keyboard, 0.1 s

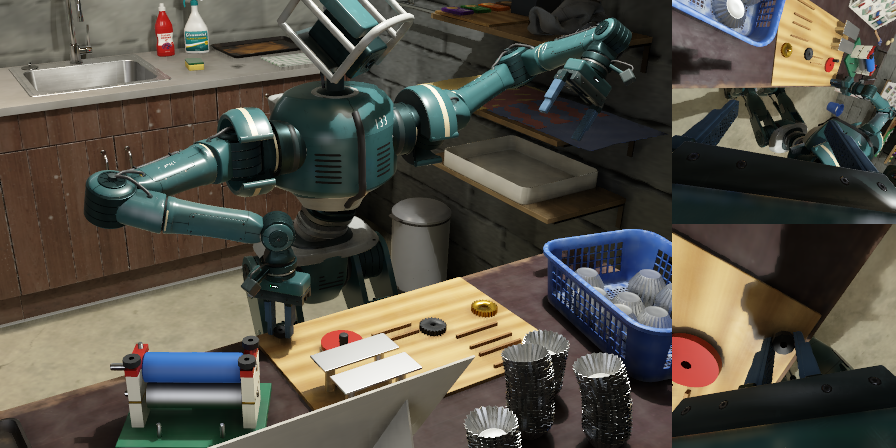R -107 826 1317, 0 100 0, -94 0 34, 26. L 478 505 1625, -51 79 -35, -72 -61 -32, 110. Base. Camera 851, 0 42 91, 100 0 0

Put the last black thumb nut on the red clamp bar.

R> r2 x26
